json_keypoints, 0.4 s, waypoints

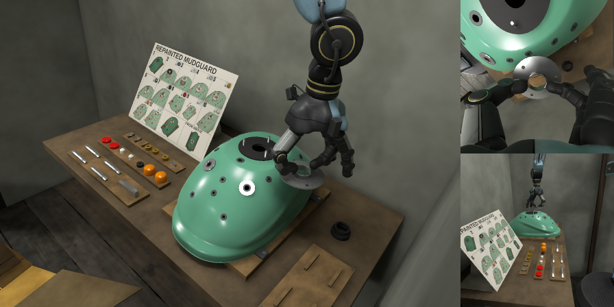R 680 -266 219, 1 -1 -100, 89 -46 1, 32, tips 0 -29 158, 30 97 175, 0 26 160, -30 96 176. Base. Camera 148 -490 626, 64 52 -57, 66 -74 7
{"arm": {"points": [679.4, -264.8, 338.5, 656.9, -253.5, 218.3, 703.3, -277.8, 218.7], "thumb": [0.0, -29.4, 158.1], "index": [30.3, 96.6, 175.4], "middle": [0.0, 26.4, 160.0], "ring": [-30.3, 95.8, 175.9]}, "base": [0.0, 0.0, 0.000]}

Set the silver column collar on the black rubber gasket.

{"arm": {"points": [699.0, -181.1, 378.5, 681.1, -175.2, 258.5, 717.1, -188.3, 258.6], "thumb": [0.0, -23.6, 155.9], "index": [30.3, 94.7, 176.4], "middle": [0.0, 19.2, 157.3], "ring": [-30.3, 94.6, 176.5]}, "base": [-0.3, 0.0, 0.000]}
